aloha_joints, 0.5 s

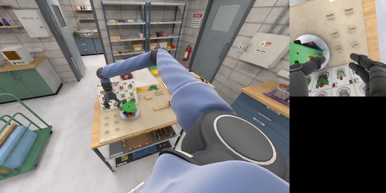R joints 93 38 -110 90 -72 2 94, 823 -268 1009, -1 0 -100, 66 75 -1, 71, tips 0 -48 175, 15 46 176, -15 45 177. Torso joints 882. Base. Camera 121 -62 1707, 57 -50 -65, -66 -75 0
[1.627, 0.665, -1.918, 1.576, -1.263, 0.039, 1.634, 0.47, 0.000, -0.048, 0.175, 0.015, 0.046, 0.176, -0.015, 0.045, 0.177, 0.882, 0.000, 0.000, 0.000]

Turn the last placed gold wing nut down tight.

[1.639, 0.715, -1.938, 1.580, -1.250, 0.042, 1.582, 0.46, 0.000, -0.047, 0.175, 0.015, 0.046, 0.176, -0.015, 0.045, 0.176, 0.882, 0.000, 0.000, 0.000]
